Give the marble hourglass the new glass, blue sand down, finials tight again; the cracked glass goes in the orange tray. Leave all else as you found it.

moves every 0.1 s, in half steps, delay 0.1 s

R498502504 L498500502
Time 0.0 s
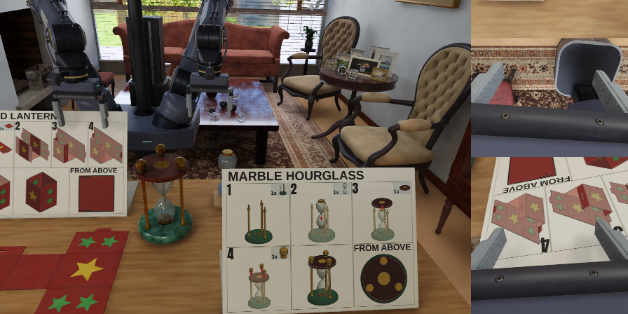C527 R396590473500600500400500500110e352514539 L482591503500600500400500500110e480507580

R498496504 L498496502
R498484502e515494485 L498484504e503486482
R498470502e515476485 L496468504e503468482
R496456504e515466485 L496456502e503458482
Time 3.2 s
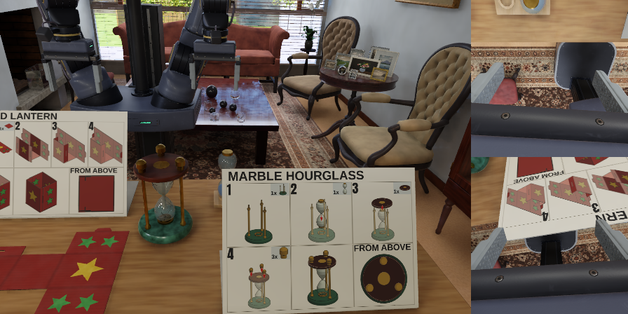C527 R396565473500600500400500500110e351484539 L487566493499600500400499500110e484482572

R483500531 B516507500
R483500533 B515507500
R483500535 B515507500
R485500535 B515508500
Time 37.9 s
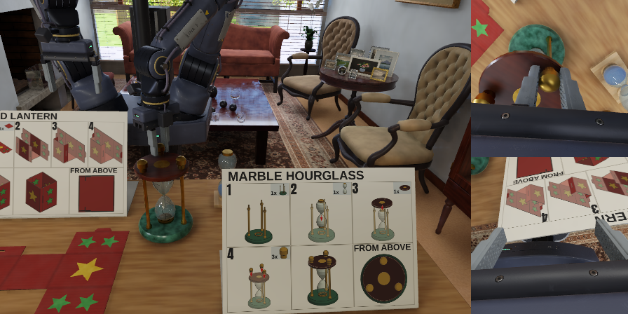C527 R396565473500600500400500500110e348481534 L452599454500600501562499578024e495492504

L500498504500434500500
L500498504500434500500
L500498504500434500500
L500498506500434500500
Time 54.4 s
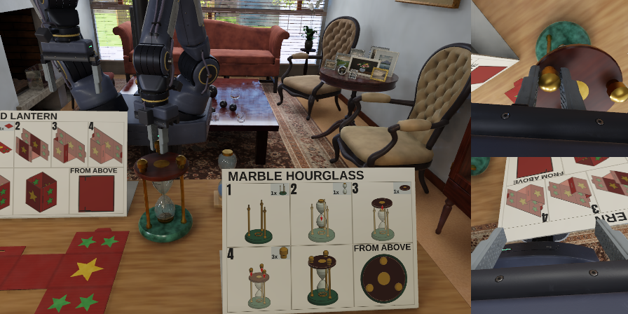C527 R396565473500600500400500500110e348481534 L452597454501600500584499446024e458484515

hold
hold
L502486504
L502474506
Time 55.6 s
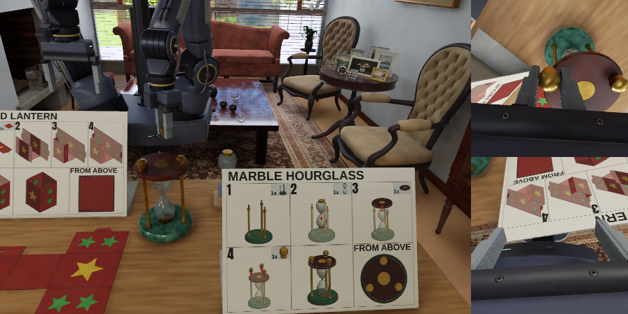C527 R396565473500600500400500500110e348481534 L455590463500600500564500423024e468480524

L512498546500536500500
L512498546500538498500
L512498544500538498500
L514498543500538500500
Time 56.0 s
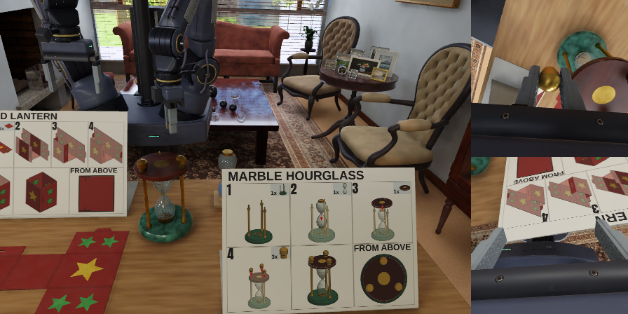C527 R396565473500600500400500500110e348481534 L458590471500600500544500410024e477479531

L515500541500538500500
L513504538500536500500
L509510536500536500500
L507516532500534500500
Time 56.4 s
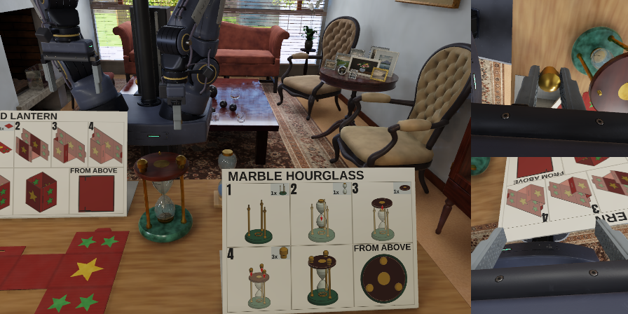C527 R396565473500600500400500500110e348481534 L461590480500600499513499401024e485479536

L507530528500522498500
L505542522
L502552514
L498560510
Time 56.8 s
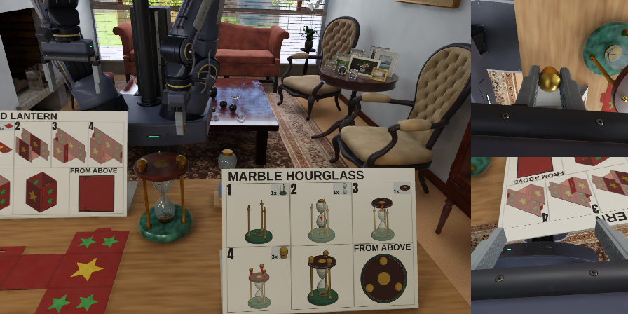C527 R396565473500600500400500500110e348481534 L462598484500600500500500400024e485479535

L498566510
L498568510
L496568508500500502500
L494570506
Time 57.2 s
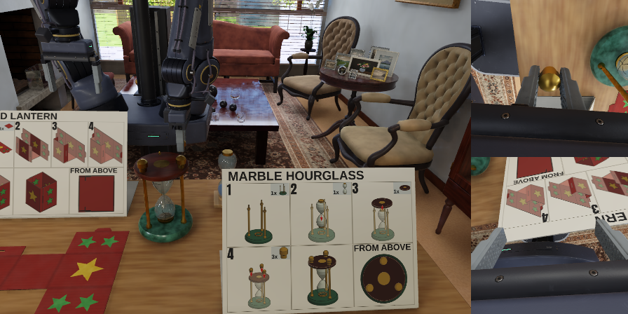C527 R396565473500600500400500500110e348481534 L462612485500600500500500400024e472481521

L494570506
L492568506
L490568506
L490564504
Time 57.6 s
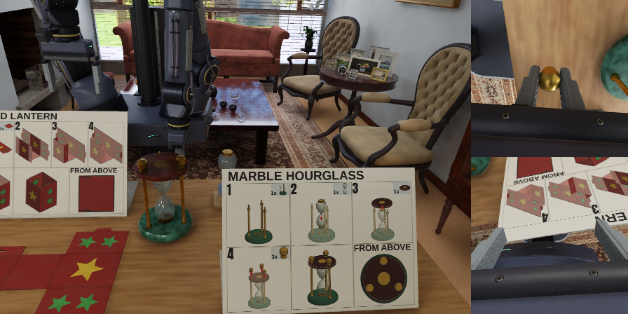C527 R396565473500600500400500500110e348481534 L460627486500600500500500400024e463489501

L490560502
L492556502
L494548502
L494540504
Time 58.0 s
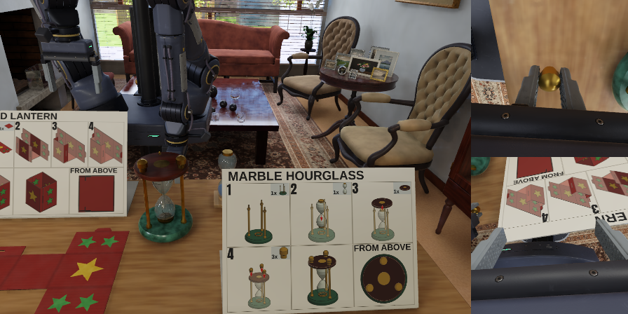C527 R396565473500600500400500500110e348481534 L458640486500600500500500400024e458502487

L496532504
L498528502
L500516502
hold
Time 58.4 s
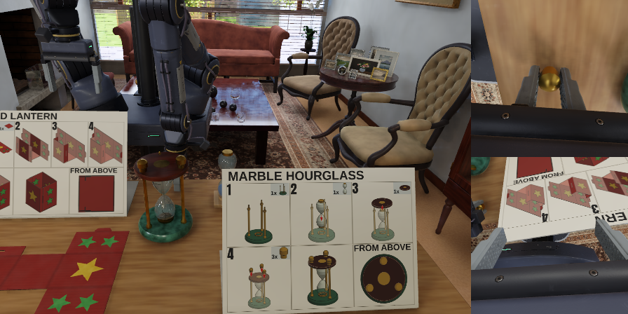C527 R396565473500600500400500500110e348481534 L457646486500600500500500400024e455509480

hold
L500504502
L502508502
L502510502
L500510502
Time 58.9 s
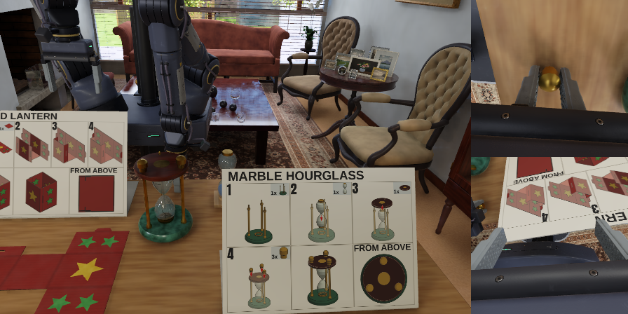C527 R396565473500600500400500500110e348481534 L458647486500600500500500400024e456511479

L500510502
L500508504
hold
hold
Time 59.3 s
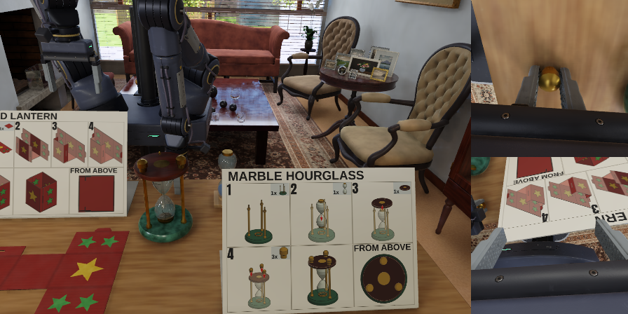C527 R396565473500600500400500500110e348481534 L458649485500600500500500400024e455513478

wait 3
L500504502
hold
hold
L500506502
L500508502
L500510502
L500512502
hold
hold
L500508502
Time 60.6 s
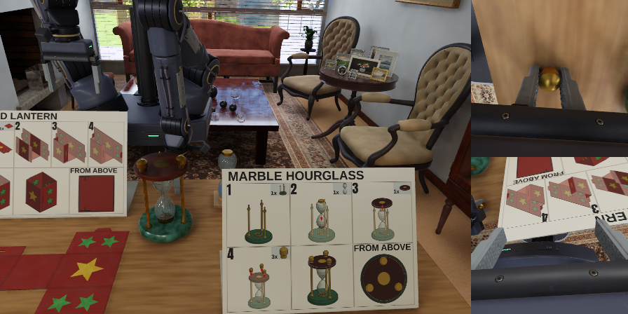C527 R396565473500600500400500500110e348481534 L458649485500600500500500400024e455513477

L500506502500500500514
hold
hold
hold
hold
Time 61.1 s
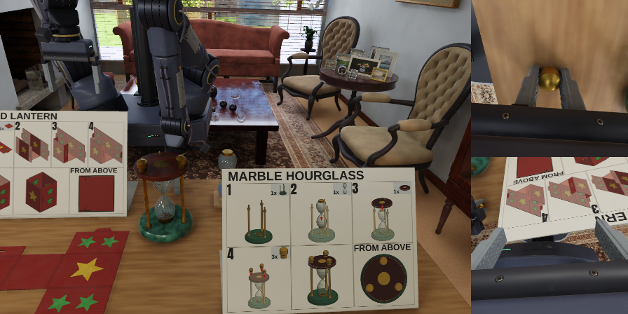C527 R396565473500600500400500500110e348481534 L458649485500600500500500400024e455513478

hold
L500500502
L500484500
L500464502
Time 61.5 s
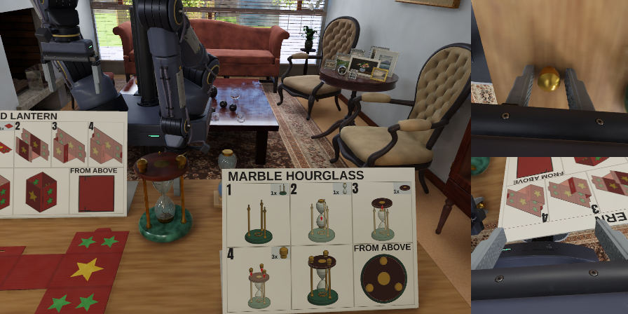C527 R396565473500600500400500500110e348481534 L458649485500600500500500400038e455513478

L500456504
L500458504
L500476504
L502494504
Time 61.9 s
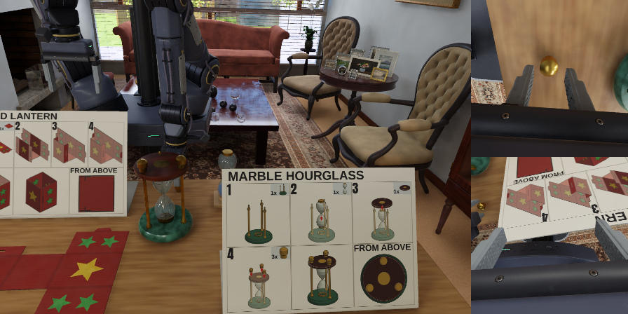C527 R396565473500600500400500500110e348481534 L458639485500600500500500400038e457503485

hold
L500502502
L500498502
L504478502
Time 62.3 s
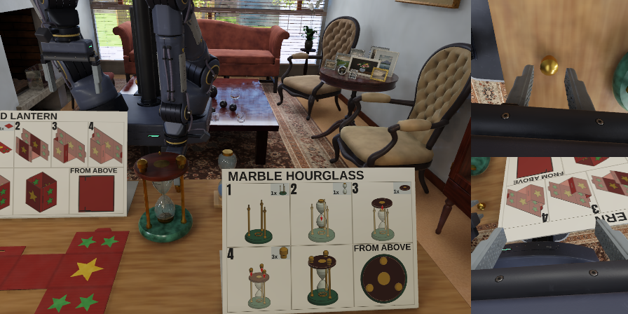C527 R396565473500600500400500500110e348481534 L458639485500600500500500400038e457502486

L508456502
L508446502
L508444500500506500500
L506444498500534500500e540464549
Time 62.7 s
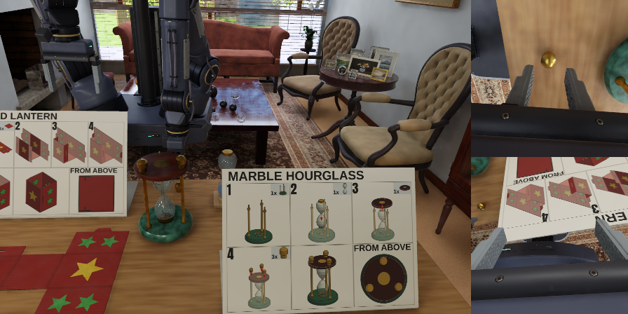C527 R396565473500600500400500500110e348481534 L459629485500600500499500400038e461494495

L504442496500564500500
L506444498500576498500
L504442498500580498500
L504442498500580500500
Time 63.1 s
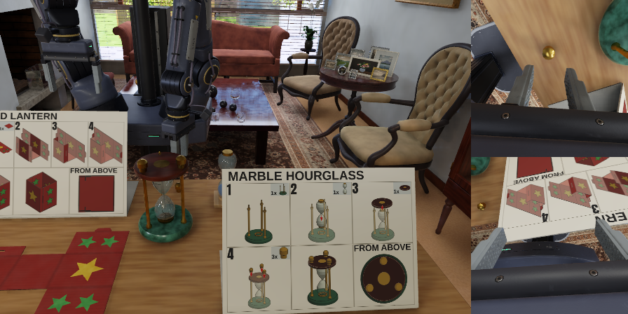C527 R396565473500600500400500500110e348481534 L461617484500600500455500411038e470485510

L506442498500580500500
L506442496500580500500
L504444496500580500500
L504450494500578500500
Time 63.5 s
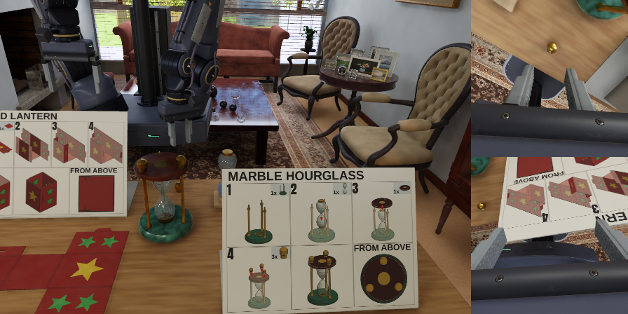C527 R396565473500600500400500500110e348481534 L462604483499600500412499453038e485481524

L504454490500578500500
L504460486500578500500
L503468482500576500500
L503476478500574500500
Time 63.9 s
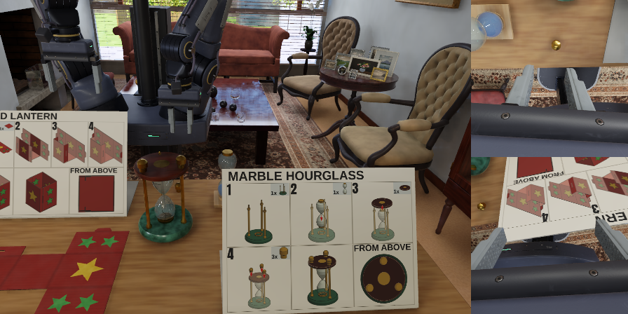C527 R396565473500600500400500500110e348481534 L463594480499600500400499509038e492481532

L503480476500574500500
L505482474500576500500
L505484474500574498500
L505484474500574498500
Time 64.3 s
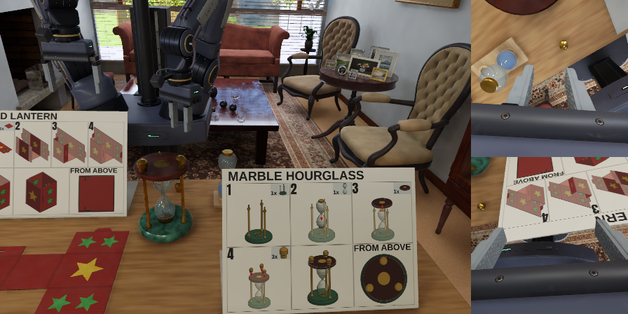C527 R396565473500600500400500500110e348481534 L464589473499600501420499560038e493482532

L505484472500576500500
L505486470500574500500
L503490468498574500500
L503494466498572500500
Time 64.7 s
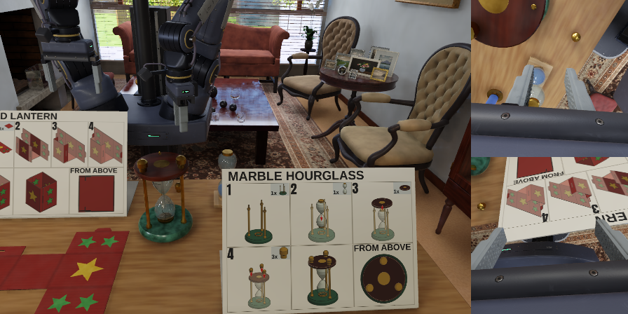C527 R396565473500600500400500500110e348481534 L465586466500600501465499594038e494482529

L505498468500570500500
L505500466500570500500
L505502464500572500500
L503502462498570500500
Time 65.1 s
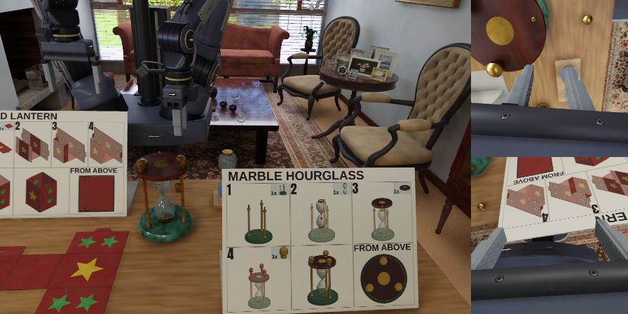C527 R396565473500600500400500500110e348481534 L466585459500600501511499599038e494484523

L503502462498572500500
L503504464500572500500
L505504466500570500500
L505506464500570500500
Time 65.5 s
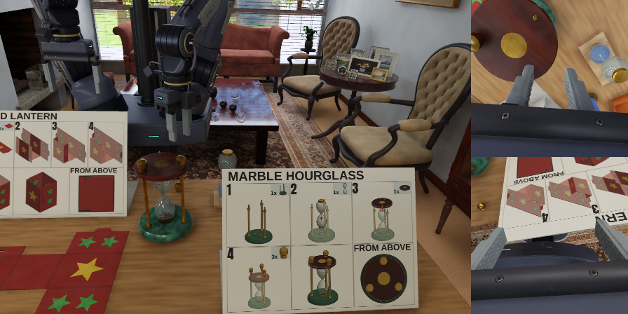C527 R396565473500600500400500500110e348481534 L467586450501600501565499576038e495486516

L505506466500572500500
L503508470498572500500
L501510476498572502500
L501512482500572502500
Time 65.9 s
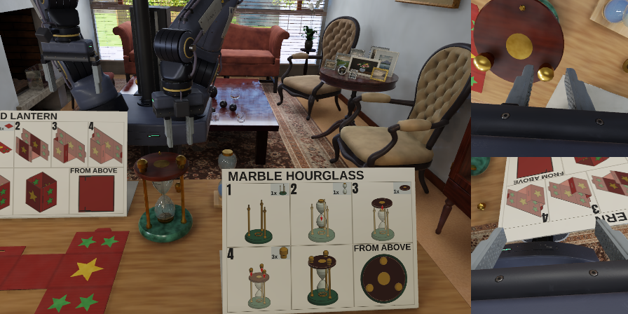C527 R396565473500600500400500500110e348481534 L468587442501600500595499532038e496490510

L502512488500572500500
L500514494498574500500
L500514498498568500500
L500510502500544500500
